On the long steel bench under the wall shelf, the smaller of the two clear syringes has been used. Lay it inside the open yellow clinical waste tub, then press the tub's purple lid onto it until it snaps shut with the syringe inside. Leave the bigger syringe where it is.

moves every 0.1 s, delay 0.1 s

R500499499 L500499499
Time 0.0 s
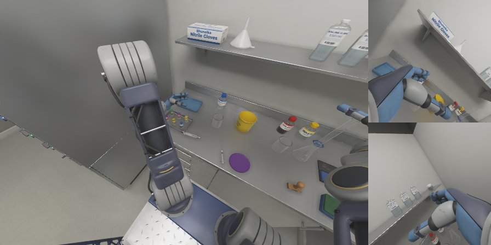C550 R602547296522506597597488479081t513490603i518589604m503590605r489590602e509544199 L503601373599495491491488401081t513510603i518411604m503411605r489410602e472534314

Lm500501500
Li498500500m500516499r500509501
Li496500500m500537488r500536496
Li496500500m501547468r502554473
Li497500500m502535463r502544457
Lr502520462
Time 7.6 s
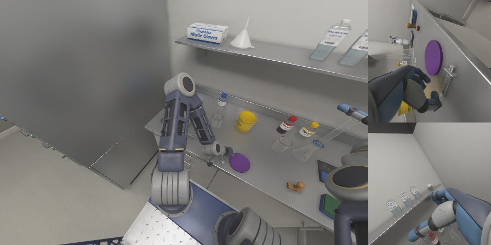C550 R602547296522506597597488479081t513490603i518589604m503590605r489590602e509544199 L564679338509587549402500518015t514480590i514441592m505464562r491466556e497575357

hold
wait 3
L499501498500500501500
L498503496499500501500
L498504496498499500500
L498504496498499500500
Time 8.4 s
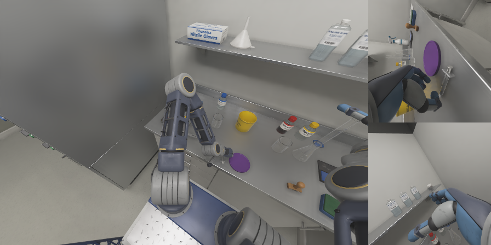C550 R602547296522506597597488479081t513490603i518589604m503590605r489590602e509544199 L564680337509587548402500518015t514480590i514441592m505464562r491466556e497576358

L499504497498500500500
L499504497498500501500
L498504497
L498504496498500500500e497507503
L498504496498500500500e496508504
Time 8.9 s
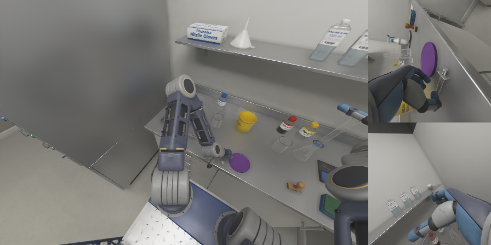C550 R602547296522506597597488479081t513490603i518589604m503590605r489590602e509544199 L563682335508589545402500517015t514480590i514441592m505464562r491466556e498577358

L499504497
L499505498499500500500
L499505499
L499505499
L500505499
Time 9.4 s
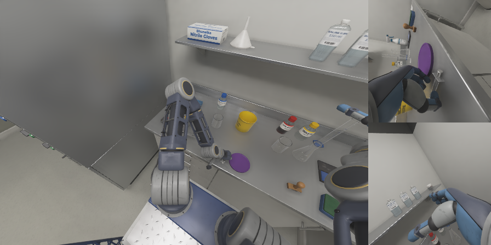C550 R602547296522506597597488479081t513490603i518589604m503590605r489590602e509544199 L563686334508590543402500517015t514480590i514441592m505464562r491466556e497582360

L500504499
L499504499
L499505499
L500505500
L499499499i500500501
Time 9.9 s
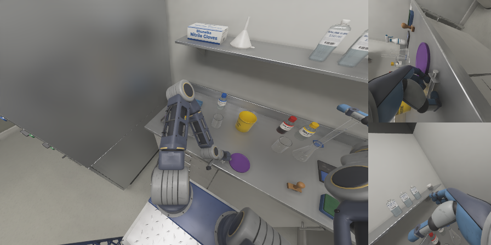C550 R602547296522506597597488479081t513490603i518589604m503590605r489590602e509544199 L563688334508590543402500517014t513480590i514442590m505464562r491466556e497585361

L499498499t501500501
hold
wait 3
Lt500495500i500505500
hold
hold
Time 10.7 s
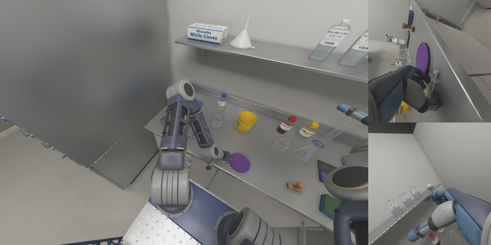C550 R602547296522506597597488479081t513490603i518589604m503590605r489590602e509544199 L563688334508590543402500517011t514478591i514444592m505464562r491466556e497584361

Li500505500
Lt500498500i500505500
Lt500499500
L499500500t500503500i501505500
Lt500504500i501505500
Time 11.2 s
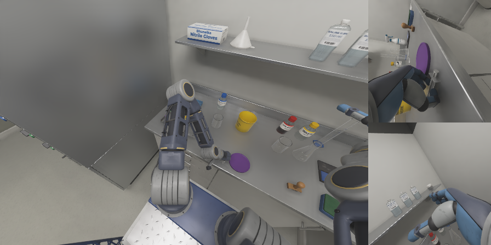C550 R602547296522506597597488479081t513490603i518589604m503590605r489590602e509544199 L563688334508590543402500517004t514474591i515450592m505464562r491466556e497584361

hold
Li500504500
Lt500499499i499500500
Lt500496499i500502499r500500499
L500500499t501493498i501504498m500500497r500500497
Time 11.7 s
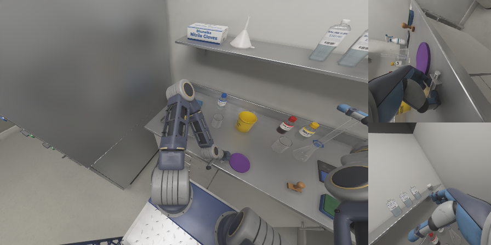C550 R602547296522506597597488479081t513490603i518589604m503590605r489590602e509544199 L563688335508590543402500517005t514477590i516455591m505464562r491466556e497584361

hold
Lt501497499
L499499499t500496498m500500497r500500498
L499496499i500505497r500500498
L500493499500501501500t500497498i500504497m500500497r500500498
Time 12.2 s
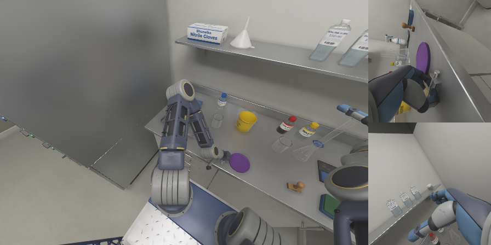C550 R602547296522506597597488479081t513490603i518589604m503590605r489590602e509544199 L563688335508590543402500517002t515474590i516455591m505464558r491466553e497584361

L500490499t500500499i501502498m500500497r500500498
L502487501500499499500i501502499r500500498
L507481507499497496500m500499499r500499498
L512471513499495494500i500502499m500499501r500499499e485480492
L514457518498491490500t500499500i500503499r500499500
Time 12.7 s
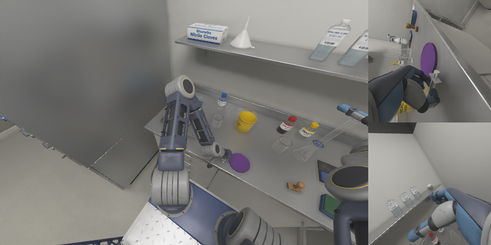C550 R602547296522506597597488479081t513490603i518589604m503590605r489590602e509544199 L564682336509590543401502516003t515474590i516455591m505463554r491466549e496577358

L514449518496489487500
L512451516496489487500e474476486
L513458516496489487500e479486490
L519465522497490488500e486495495
L525471529497490488500
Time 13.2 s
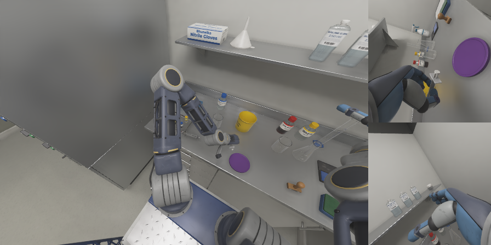C550 R602547296522506597597488479081t513490603i518589604m503590605r489590602e509544199 L573657346521589539403525495003t515474590i516455591m505463556r491465549e483564351

L529473534497490489500
L531475538496490491500e507502502
L534478540493491496500e517496499
L534484540490493501500
L532490537488495506500
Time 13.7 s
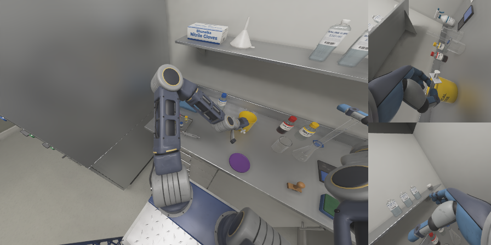C550 R602547296522506597597488479081t513490603i518589604m503590605r489590602e509543199 L590644366526590535410536475003t515474590i516455591m505463556r491465549e490562350

L529495534486495509500t500497499i501504498
L523495526489496508500i501505497m500500499r500500499
L517495518493498505500t500496498m500500498
L512498513494498504500r500499498
L511498512494498504500m500500498
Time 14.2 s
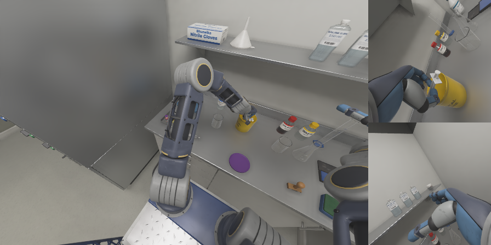C550 R602547296522506597597488479081t513490603i518589604m503590605r489590602e509544199 L602643381513598517409518464002t515474590i516455591m505462554r491465549e515552337

L511496513495498504500t500496498i501506496
L510496514496498504500t500495498
L511497514495498504500
L514501518494498505500
L516505521493498506500t500497499i500504498
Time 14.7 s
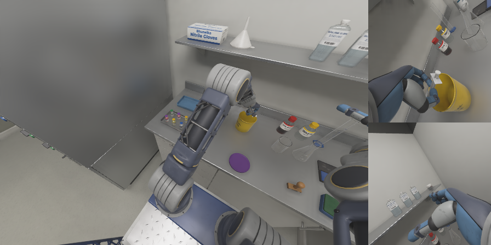C550 R602547296522506597597488479081t513490603i518589604m503590605r489590602e509544199 L608641387506599508409509460002t514474590i517455591m505463553r491464547e534552326

L513507517495498505500t500498499
L508507510t500499499i500503498m500500501
L503505504m500500502r500501501
L500503501500500500500r500501502
L499502500m500500502
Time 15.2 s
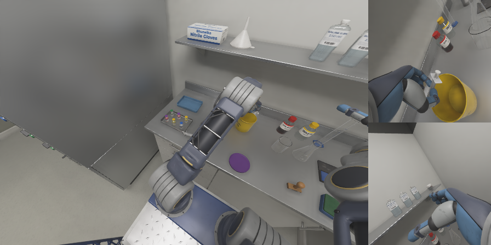C550 R602547296522506597597488479081t513490603i518589604m503590605r489590602e509544199 L614645394500600501410500457003t514474590i516455591m505463554r491464548e545563327

hold
L499500499
hold
hold
hold
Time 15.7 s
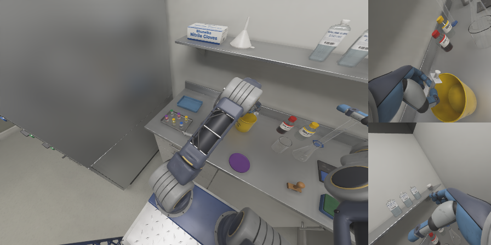C550 R602547296522506597597488479081t513490603i518589604m503590605r489590602e509544199 L614646394499600501410500457003t514474590i516455591m505463555r491465549e545563327

hold
hold
L499498499
hold
L499498498
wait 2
L499507500499500500500
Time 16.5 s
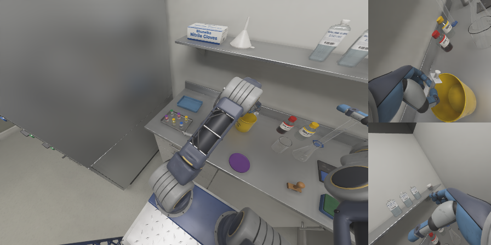C550 R602547296522506597597488479081t513490603i518589604m503590605r489590602e509544199 L614645394500600501410500457003t514474590i516455591m505463555r491465549e545563327

L498516501
L498526501
L499532499500500499500e503516510
L499536499
L499537499
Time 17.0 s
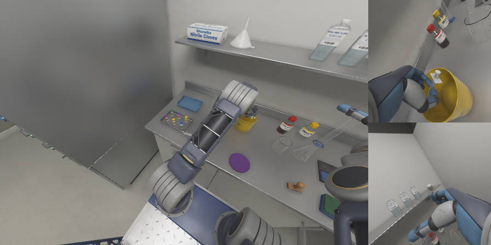C550 R602547296522506597597488479081t513490603i518589604m503590605r489590602e509544199 L613660395500600500410500457003t514474590i516455591m505463555r491465549e546570332

L499536499
L500535499
L500527499
L499519499
L499512499
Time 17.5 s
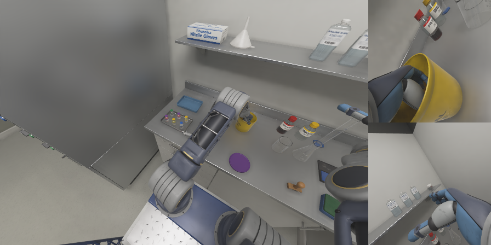C550 R602546296522506597597488479081t513490603i518589604m503590605r489590602e509544199 L613675395500600500410500457003t514474590i516455591m505463555r491465549e546578338

L500508499
hold
hold
hold
Lt500499500i500502499
Lt500501500i500501500
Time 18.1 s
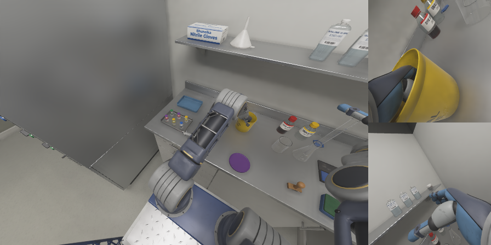C550 R602546296522506597597488479081t513490603i518589604m503590605r489590602e509544199 L613678394500600500410500457003t514474590i516455591m505463555r491465549e546581339

Lt500502500i500498500
Lt500504500i500496500
Lt500506500i499490500m500500502r500501502
Lt500503500m500501504r500501504
Lt500499500m500500505r500501504
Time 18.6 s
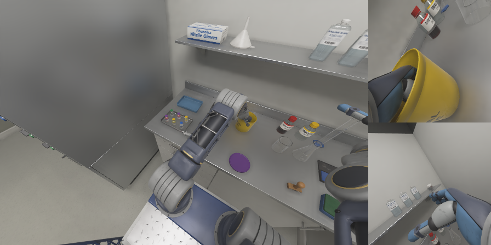C550 R602546296522506597597488479081t513490603i518589604m503590605r489590602e509544199 L613678394500600500410500457009t514478590i516450592m505463556r491465550e546581339

Lt500497500m500500504r500500504
L499493499m500500503
L499483499r500500502
L499469500
L500457500
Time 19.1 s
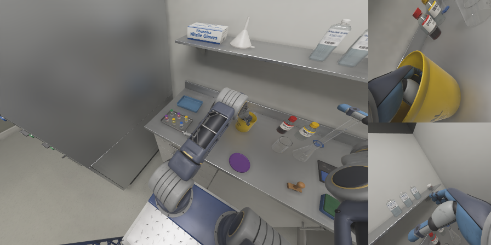C550 R602546296522506597597488479081t513490603i518589604m503590605r489590602e509544199 L613674394500600500410500457011t514477590i515444592m505463562r491466555e546576337

L500451499
L499451499
L499458499
L500469499e502487487
L500481499
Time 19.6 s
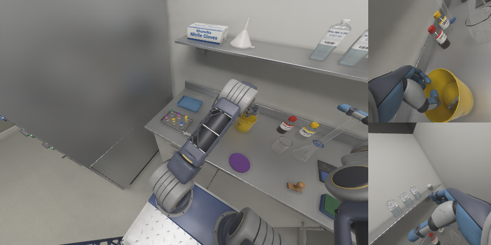C550 R602546296522506597597488479081t513490603i518589604m503590605r489590602e509544199 L613651395500600500410500457010t514477590i515444592m505463562r491466556e545565329

L500491499
hold
L499499499
hold
Lt501509508i503506502m500503503r500501504
Lt502508509i502502503m499498507r500498507
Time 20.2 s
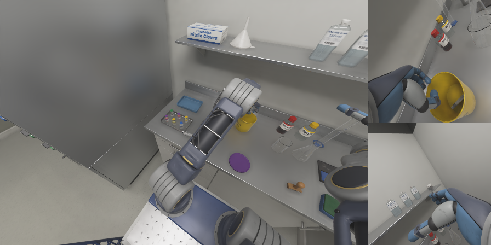C550 R602547296522506597597488479081t513490603i518589604m503590605r489590602e509544199 L613648394500600500410500457011t515478592i516445592m505464563r491466556e545564328

Lt502514507i502499503m499497508r499498508
Lt502517505i501488504m499496508r499498508
Lt501518503i501488503m500496508r499497508
Lt500517502i501488503m500495508r500496508
Lt499517499i501487501m500494508r500495508
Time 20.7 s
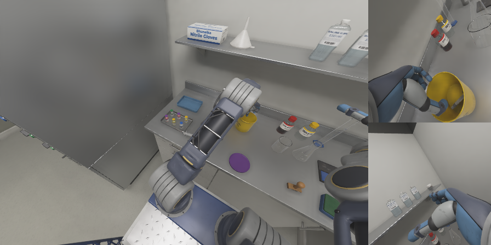C550 R602547296522506597597488479081t513490603i518589604m503590605r489590602e509544199 L613648394500600500410500457040t517500602i518436598m504460575r490463568e545564328

Lt498516497i501487501m500493508r500495507
Lt498513497i501487500m500493507r499494507
Lt499509497i501487499m500492507r500493507
Lt499507498i501487498m500491506r500492507
Lt500506497i501487497m500491506r500492506
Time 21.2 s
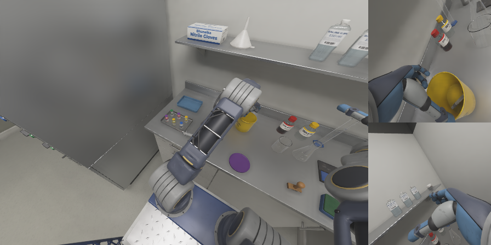C550 R602547296522506597597488479081t513490603i518589604m503590605r489590602e509544199 L613648394500600500410500457077t515520599i519414598m504447588r490453581e545564328

Li501487496m500490505r499491506
L497497494501500498500i501487495m500489505r499490505
L492495485503501493500i501487494m500489504r499490504
L490494481504501491500i501490495m500488503r500489504
L492495484503501493500i501492496m500488502r500489503
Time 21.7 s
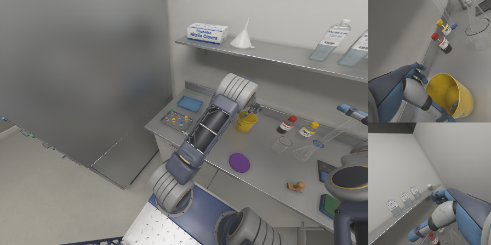C550 R602547296522506597597488479081t513490603i518589604m503590605r489590602e509544199 L612647391507600502409507458081t515525597i521395592m504433595r489440589e541560328

L495496487502501496500i501494497m500488501r499489502e482490505
L495497490502500496500i501495497m499487500r499488501e482494507
L495497490501500496500i501495497m499487500r499488500
L494500489501501496500i500496497m500490500r499488500
L496503487501501497500i500496497m500492500r499489499
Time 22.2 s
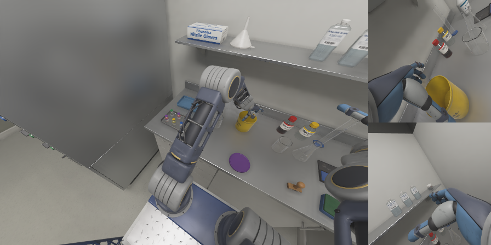C550 R602547296522506597597488479081t513490603i518589604m503590605r489590602e509544199 L609645384516599506410517460081t515525597i522385586m504411596r488419592e525555335

L495499489502501496500i500496497m500494501r500491500
L495494489502501496500m500495501r500493500
L493492491502501495500i500497498m500496501r500495500
L495493487502501494500i500498498m500495501r500495500e463524525
L491493480503501491500m500495500r500495500e452538530
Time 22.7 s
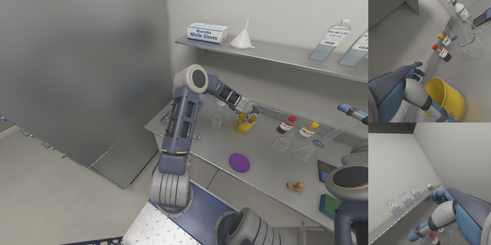C550 R602547296522506597597488479081t513490603i518589604m503590605r489590602e509544199 L607645380522597509411524461081t515525597i522380582m504403598r488409592e507562348

L486491470506502487500m500495500r500496500e445549530
L483489463507502484500m500495500r499496500e449549523
L481490455507503484500m500496500r499496500e459545515
L479496450504503489500m500496500r500496500e469534509
L481506452499503503500m500496500r500496500e493499499
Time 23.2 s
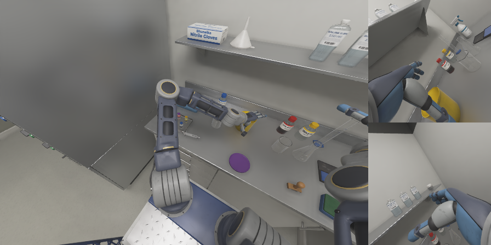C550 R602547296522506597597488479081t513490603i518589604m503590605r489590602e509544199 L599640362545588518418548468081t515525596i522379581m504396598r487401592e482585361

L484515456495503515500m500496499r500496500
L486519459493504521500t500501499m500495499r500496500
L486521462492503523500m500495499r500496499e533449478
L487520462492503523500m500496499r499495499e537455476
L487523463493502522500m500496498r499495498e538467478
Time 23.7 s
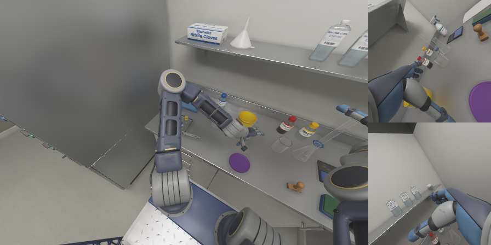C550 R602547296522506597597488479081t513490603i518589604m503590605r489590602e509544199 L589651337514599505406514470081t515526595i522379581m504387596r487394591e492567353

L488532467494502518500m500495498r499496498e536490490
L490541472495502513500r500496498e532515505
L492544480498501507500m500496499r500496499e524533516
L494541487m500496498r500497499e516540519
L496532492m500496497r500496498e510535515
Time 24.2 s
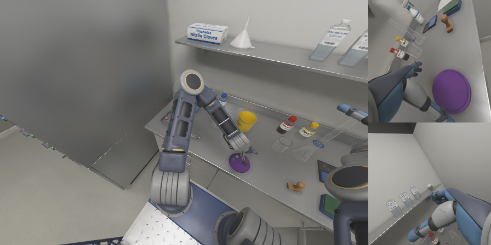C550 R602547296522506597597488479081t513490603i518589604m503590605r489590602e509544199 L584672325493600498404493471081t515526595i522379581m504380594r486387588e507575356

L498521495m500496497r500496497e506524509
L499511497r500496497e503514505
L500505498r500496497
L500502499
Lr499497498
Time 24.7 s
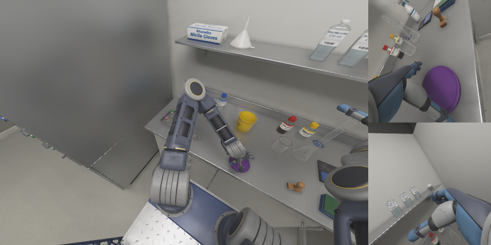C550 R602547296522506597597488479081t513490603i518589604m503590605r489590602e509544199 L584679323494600498404493471081t515526595i522379581m504376591r486381584e509583359

Lr499498498
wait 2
L499504500t501501500
L499510500499500500500
L499512499t500501500
L499511499t499501499
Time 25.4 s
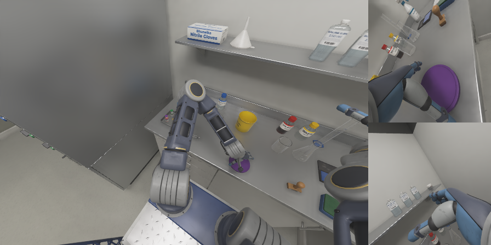C550 R602547296522506597597488479081t513490603i518589604m503590605r489590602e509544199 L584681324494600498404493471081t516525597i522379581m504376591r485379582e509585360

L500509499
L500508499t499503498
L499505499
L499503499e499507502
hold
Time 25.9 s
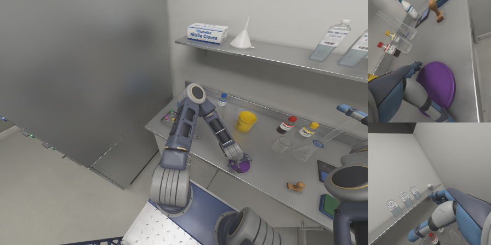C550 R602547296522506597597488479081t513490603i518589604m503590605r489590602e509544199 L583686324493600498404493471081t515526596i522379581m504376591r485379582e510589361

hold
hold
Lt499495503m500504503
Lt498491504
Lt498491504m500503503
Lt499491504m500502502
